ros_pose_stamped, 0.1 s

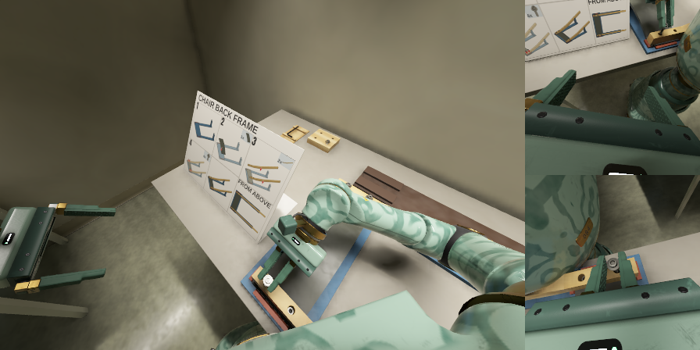R 238 -51 91, -39 70 -59, 88 48 0, 19. L 368 251 172, 11 -79 -61, -99 -6 -11, 110. Base. Head -14 49. Camera 166 -19 512, 64 -16 -75, -25 -97 0
right_pose: {position: {x: 0.2379, y: -0.0509, z: 0.0905}, orientation: {x: -0.454, y: -0.769, z: -0.227, w: 0.389}}
right_gripper: {position: 0.0195}
left_pose: {position: {x: 0.3677, y: 0.2510, z: 0.1720}, orientation: {x: 0.636, y: -0.631, z: 0.355, w: 0.267}}
left_gripper: {position: 0.1100}
base: {forward: 0.0000, left: 0.0000, turn_left: 0.000}
head: {pan: -0.248, tilt: 0.851}

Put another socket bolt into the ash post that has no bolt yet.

right_pose: {position: {x: 0.2388, y: -0.0489, z: 0.0822}, orientation: {x: -0.455, y: -0.769, z: -0.227, w: 0.389}}
right_gripper: {position: 0.0104}
base: {forward: 0.0001, left: -0.0001, turn_left: 0.000}
head: {pan: -0.249, tilt: 0.851}
